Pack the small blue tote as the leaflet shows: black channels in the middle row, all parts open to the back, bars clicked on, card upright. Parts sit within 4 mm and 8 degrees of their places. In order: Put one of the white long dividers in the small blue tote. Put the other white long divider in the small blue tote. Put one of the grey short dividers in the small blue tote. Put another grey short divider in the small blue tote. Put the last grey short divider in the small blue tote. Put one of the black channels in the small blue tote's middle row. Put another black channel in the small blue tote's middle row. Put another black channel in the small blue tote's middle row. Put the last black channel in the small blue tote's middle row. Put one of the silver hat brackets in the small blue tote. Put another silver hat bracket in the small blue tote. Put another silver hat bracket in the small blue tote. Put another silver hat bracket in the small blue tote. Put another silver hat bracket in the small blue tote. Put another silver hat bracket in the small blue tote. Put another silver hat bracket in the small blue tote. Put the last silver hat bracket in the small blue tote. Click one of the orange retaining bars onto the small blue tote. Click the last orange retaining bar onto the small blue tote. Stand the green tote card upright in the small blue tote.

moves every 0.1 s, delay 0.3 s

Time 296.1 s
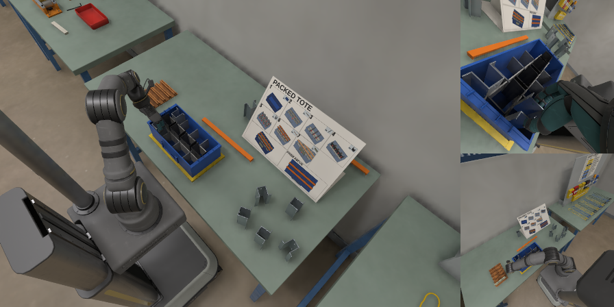C558 R425730429493599512566513426029t512518604i518559605m503560605e418640375

R502505499
R502504500
hold
R501499499
hold
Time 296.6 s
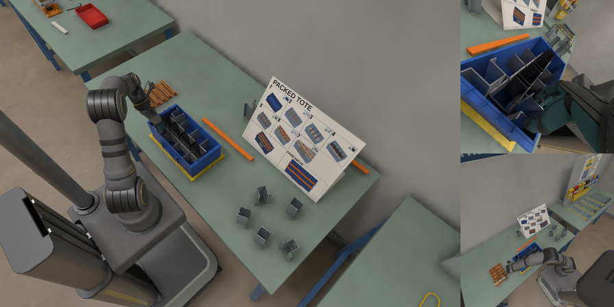C558 R425733429493599512566513426029t512518604i518559605m503560605e418640376

hold
hold
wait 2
R501499501
hold
R500499502
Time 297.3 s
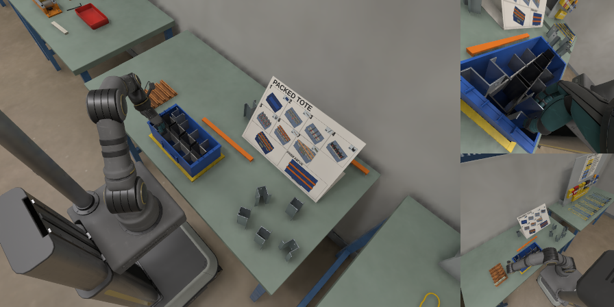C558 R425733429493599512566513426029t512518604i518559605m503560605e418640376

hold
R501499501
hold
hold
R501499500
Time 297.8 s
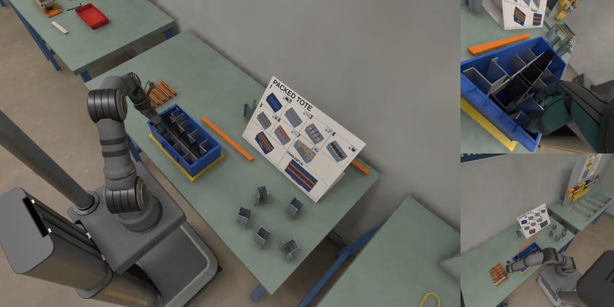C558 R425733430493599511566513426029t513518604i518559605m503560605e418641376

R501500500t500514497i500491498m500495499
Rt500505499i500497499m500498499
Rt500499500i500501500m500501500
Rt500499500i500501500
Rt500499500i500502500m500502500
Rt500499500m500502500
hold
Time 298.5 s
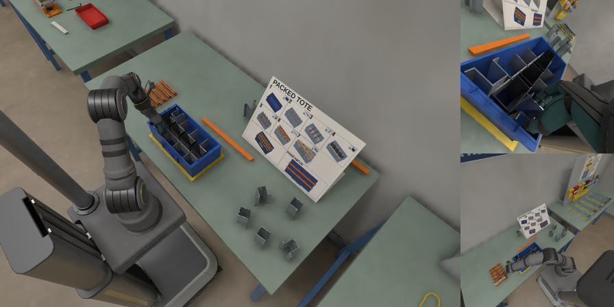C558 R425733430493599512566513426032t512516604i518561605m503561605e418641376

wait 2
R501498499
R501496499
R501493499
R501490499
R501488499
R501487498
R501486499i500501500
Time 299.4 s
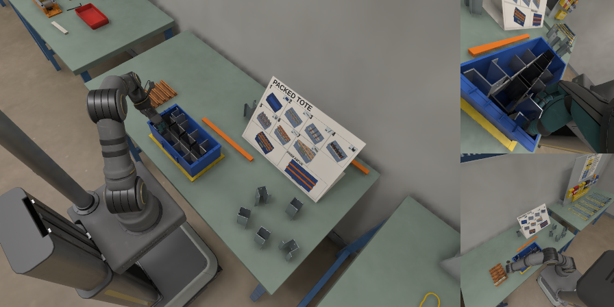C558 R425733430493599511566513426035t512514604i518562605m503563605e418641376

R500486499
R501490500t500501500
hold
hold
hold
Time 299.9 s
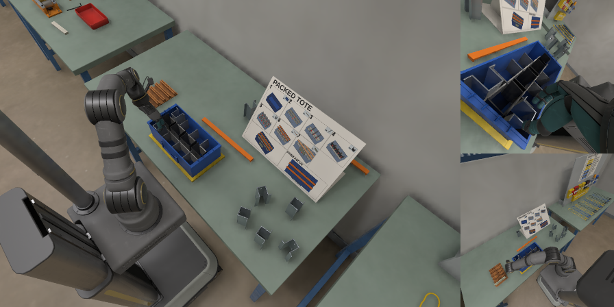C558 R425728430493599512566513426036t512514604i518563605m503563605e418639373

hold
R501496500t500494500i500506500m500506500
R501492500t500492500i500509500m500509500
R501486501
R502483500500499500500
R506483496500496500500
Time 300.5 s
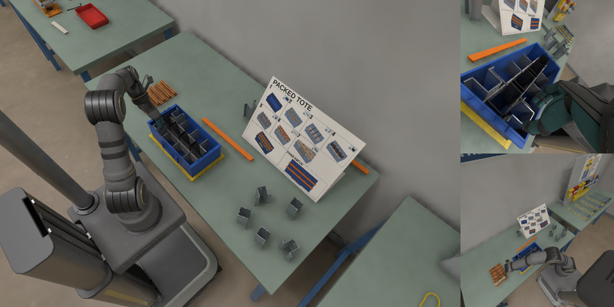C558 R425725430493599511566513426040t512513605i518566605m503566605e418638373

R511486490500493500500
R519490481500488500500
R526495475499484501500
R530499471499481501500
R530502470499480501500
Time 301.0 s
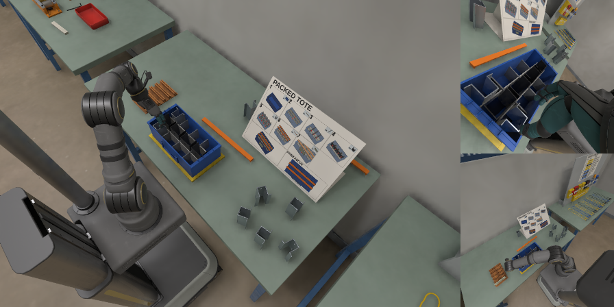C558 R427719428492599511570513430052t512508604i518572605m503572605e419636369

R530501469499480500500
R529500468500481500500
R529500468500481500500
R529501469500481500500
R530501469499480500500
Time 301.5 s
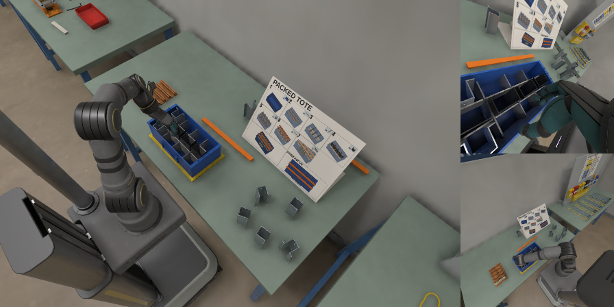C558 R438719417489599508586514451052t512507604i518572605m503572605e421629355

R530500469499480500500
R530499469499480500500
R530498470499481500500
R531498470499481500500
R531498471499481500500
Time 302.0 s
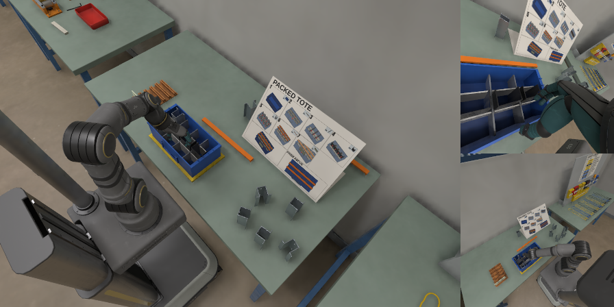C558 R451719401486599503597514481052t512507604i518572605m503572605e422627338

R525499478500485500500
R515499488
R506500496
hold
R501500500499500500500
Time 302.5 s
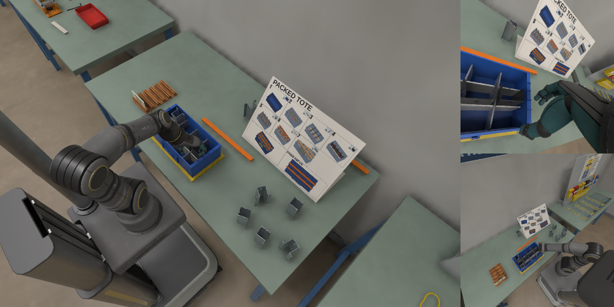C558 R463718389486599499599514508052t512507604i518572605m503572605e421628322

hold
hold
R504500500500499500500
R507500498500498500500
R513499496500496501500
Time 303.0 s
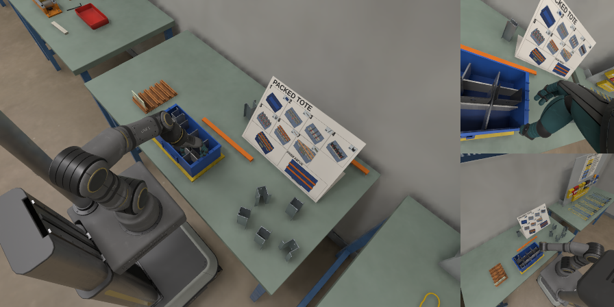C558 R464718388486599498599514509052t512507604i518572605m503572605e421628321

R517499493500494501500
R524499492500491501500
R529499491500489501500
R534500491500487501500
R538501490500486501500
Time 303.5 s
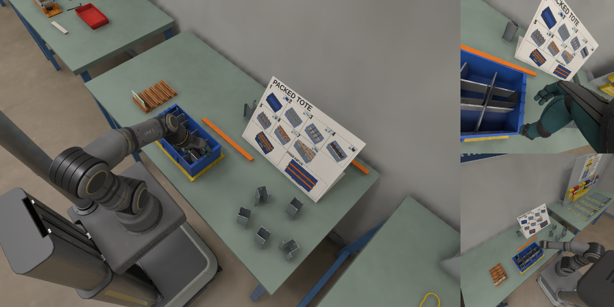C558 R468718387485599497598515514052t512507604i518572605m503572605e421628320

R540501488500485500500e512499504
R539501485500484500500
R536501482500483500500
R533501478500483500500
R528500474499483500500
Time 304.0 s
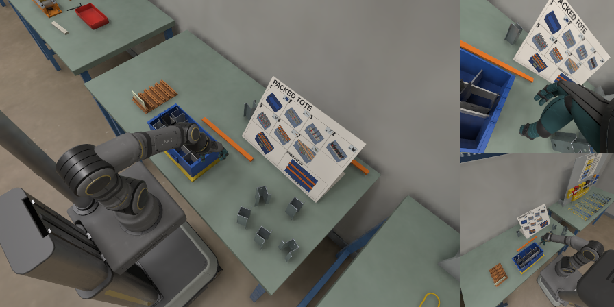C558 R482718383484599495593517532052t512507604i518572605m503572605e423628322

R523500470499482500500
R518500467500482500500
R515500464500481499500e511519456
R514501463500481499500
R514501463499481500500
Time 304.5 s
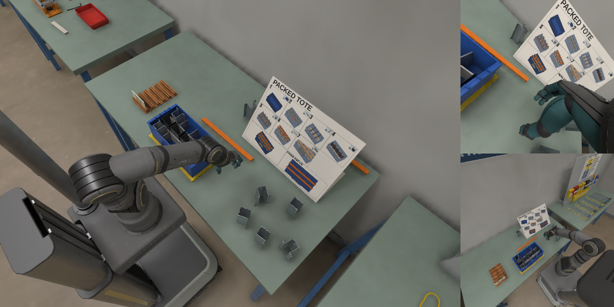C558 R495719372485598490582518555052t512507604i518572605m503572605e429629318

R515502465499481500500
R516502465499481500500
R516502465500481500500
R515501464500482500500
R514502466500483500500
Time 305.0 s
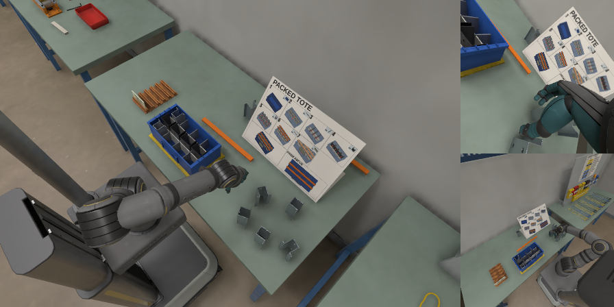C558 R502719355490599486560517578052t512507604i518572605m503572605e434639299

R513504469499484500500
R510510477499488500500
R507515486499492500500
R503518494
R501517498
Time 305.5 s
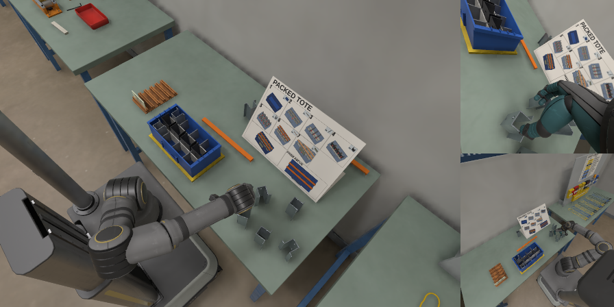C558 R509720339494599485538517591052t512507604i518572605m503572605e437651287

R500513500500500500500
R500509500
R501505500
hold
hold
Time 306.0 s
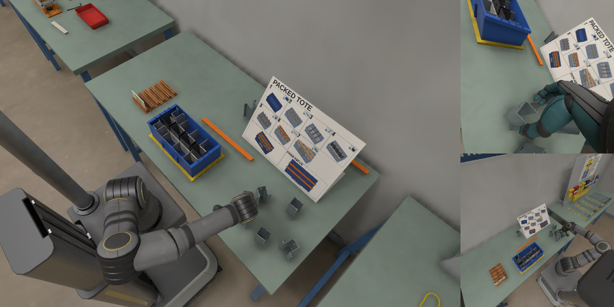C558 R510727336494599484533517593052t512507604i518572605m503572605e440655284

hold
hold
R500500501
R500500502
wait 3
R500501501
R500503501
